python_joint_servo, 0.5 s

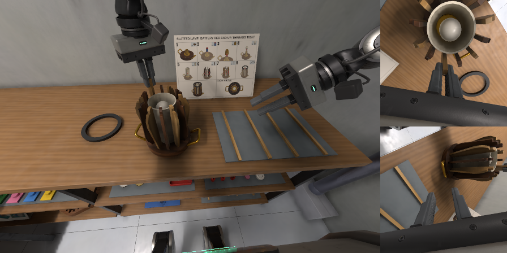R joints 97 84 -88 120 -54 63 44, 374 -217 206, 16 69 -71, 16 69 71, 31. L joints 129 15 -125 79 -48 78 80, 489 83 229, 0 0 -100, -53 85 0, 7. Torso joints 415. Base. Head -5 48. Camera 119 -7 427, 67 -6 -74, -9 -100 0
right.servo_j([1.697, 1.462, -1.542, 2.102, -0.944, 1.108, 0.772])
right.gripper.move(0.031)
left.servo_j([2.246, 0.263, -2.190, 1.375, -0.837, 1.369, 1.389])
left.gripper.move(0.007)
torso.move(0.415)
base.move(0.000, 0.000, 0.000)
head.move(-0.088, 0.836)

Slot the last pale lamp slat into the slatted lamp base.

left.servo_j([2.247, 0.268, -2.194, 1.387, -0.845, 1.354, 1.399])
left.gripper.move(0.000)
